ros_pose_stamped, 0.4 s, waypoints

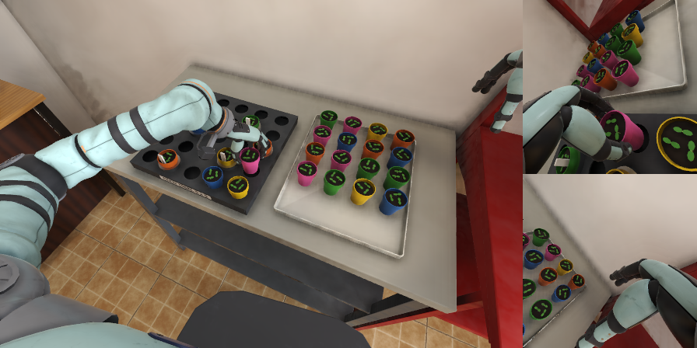R 506 -243 288, 0 0 -100, 100 0 0, 81, tips 13 -10 103, 18 89 104, 3 89 105. L 464 155 89, 0 0 -100, -58 82 0, 43, tips 13 -12 104, 18 -67 105, 3 -68 105. Base. Head 15 50. Camera 107 20 550, 56 17 -81, 26 -97 -2
right_pose: {position: {x: 0.5055, y: -0.2433, z: 0.2881}, orientation: {x: -0.707, y: -0.707, z: 0.000, w: 0.001}}
right_gripper: {position: 0.0806}
right_thumb: {thumb_x: 0.0126, thumb_y: -0.0102, thumb_z: 0.1033}
right_index: {index_x: 0.0178, index_y: 0.0890, index_z: 0.1043}
right_middle: {middle_x: 0.0034, middle_y: 0.0894, middle_z: 0.1053}
left_pose: {position: {x: 0.4640, y: 0.1550, z: 0.0894}, orientation: {x: 0.302, y: -0.953, z: 0.002, w: 0.001}}
left_gripper: {position: 0.0430}
left_thumb: {thumb_x: 0.0129, thumb_y: -0.0117, thumb_z: 0.1045}
left_index: {index_x: 0.0179, index_y: -0.0666, index_z: 0.1055}
left_middle: {middle_x: 0.0030, middle_y: -0.0680, middle_z: 0.1054}
base: {forward: 0.0000, left: 0.0000, turn_left: 0.000}
head: {pan: 0.264, tilt: 0.874}

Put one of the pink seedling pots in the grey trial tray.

right_pose: {position: {x: 0.5054, y: -0.2433, z: 0.2882}, orientation: {x: -0.707, y: -0.707, z: 0.000, w: 0.001}}
left_pose: {position: {x: 0.4646, y: 0.1540, z: 0.0636}, orientation: {x: 0.302, y: -0.953, z: 0.001, w: 0.000}}
left_gripper: {position: 0.0281}
left_thumb: {thumb_x: 0.0136, thumb_y: -0.0260, thumb_z: 0.1026}
left_index: {index_x: 0.0175, index_y: -0.0572, index_z: 0.1044}
left_middle: {middle_x: 0.0032, middle_y: -0.0624, middle_z: 0.1045}
